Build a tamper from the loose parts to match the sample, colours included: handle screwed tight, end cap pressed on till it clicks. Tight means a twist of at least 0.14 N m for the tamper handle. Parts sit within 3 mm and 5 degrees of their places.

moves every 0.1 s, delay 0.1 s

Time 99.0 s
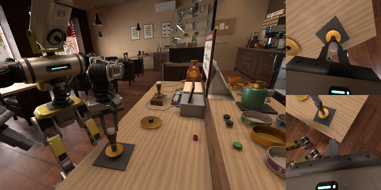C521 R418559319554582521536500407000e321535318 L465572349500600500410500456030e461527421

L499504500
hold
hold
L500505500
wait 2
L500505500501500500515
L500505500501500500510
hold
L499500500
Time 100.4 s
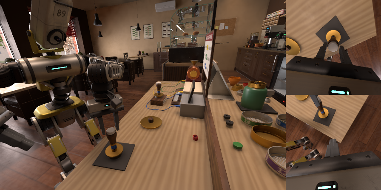C521 R419559319554582521536500407000e321535318 L465570349500600500410500456040e461526420

hold
hold
hold
L500500500500500500460
hold
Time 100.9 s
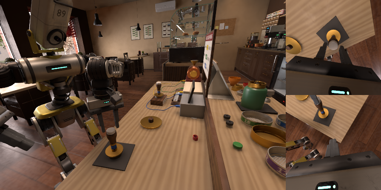C521 R419559319554582521536500407000e321535318 L465569349500600500410500456040e461525420

hold
hold
hold
L500503500
L500506500
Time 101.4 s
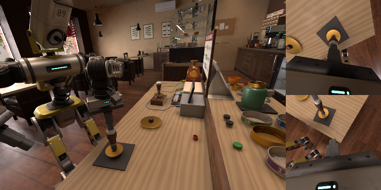C521 R419559319554582521536500407000e321535318 L465569349500600500410500456000e461525420

L500508500
L500509500
L500512500
L500516500
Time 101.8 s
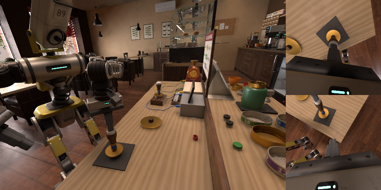C521 R418559319554582521536500407000e321535318 L465571349500600500410500456000e461526420

L500520501
L500523501
L500524500501500501500
L500523500
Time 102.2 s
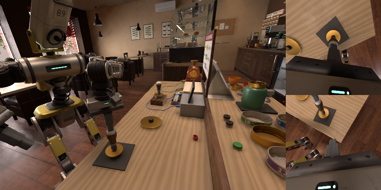C521 R418559320554582521536500407000e321535319 L465571349501600499410500456000e461526420

L500518500
L500512501
L500507501
L500502500
L500499500
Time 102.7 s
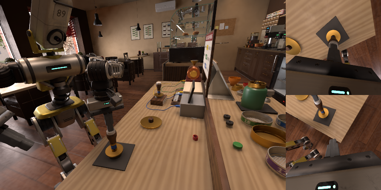C521 R418559319554582521536500407000e321535318 L465571349500600500410500456000e461526420

L500497500
L500496500
hold
hold
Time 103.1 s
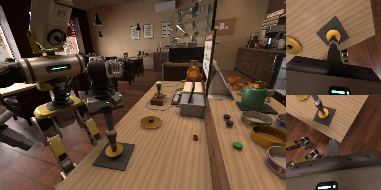C521 R418559319554582521536500407000e321535318 L465570349500600500410500456000e461525420

hold
L500500500500500500540
hold
hold
hold
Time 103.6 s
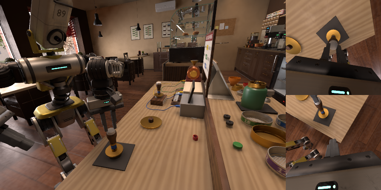C521 R419559319554582521536500407000e321535318 L465569349500600500410500456037e461525420

L500503500
L500506500
L501508500
L501507500
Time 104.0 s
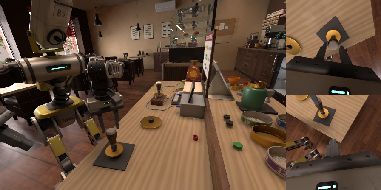C521 R419559319554582521536500407000e321535318 L465571349500600500410500456040e461526420

L500505500
hold
hold
hold
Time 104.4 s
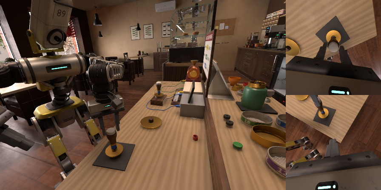C521 R419559319554582521536500407000e321535318 L465573349500600500410500456040e461527421

hold
L500500500500500500494
hold
L500500500500500500494
hold
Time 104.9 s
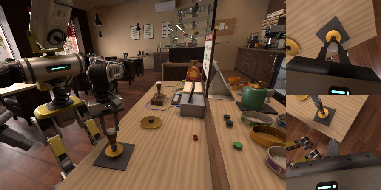C521 R419559319554582521536500407000e321535318 L465573349500600500410500456031e461527421

L500500500500500500494
hold
L500500500500500500494
hold
L500499500
hold
L500498500
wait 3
L500498500500500500530
hold
hold
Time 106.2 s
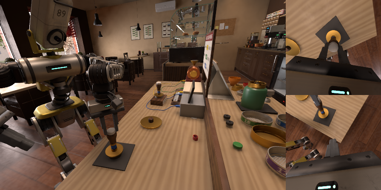C521 R419559319554582521536500407000e321535318 L465572349500600500410500456059e461527420

hold
L500494500499500499500
L499481501497500498500
L498471505494500497500
